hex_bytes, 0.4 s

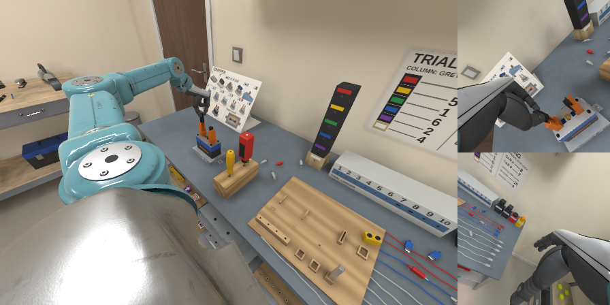R 501 179 -319, 0 100 0, 87 0 49, 96, tips 15 -12 123, 21 106 124, 4 106 125. L -115 367 697, -3 100 1, -73 -1 -68, 2, tips 17 -34 124, 16 -56 125, 7 -45 66. Base. Head 61 40. Camera 583, 0 65 76, 100 0 0

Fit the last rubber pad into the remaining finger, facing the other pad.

8008008008008008000008008008008008008008008008007FA7F284E7F47E1802FFF800800800800800800800800800800800800800800
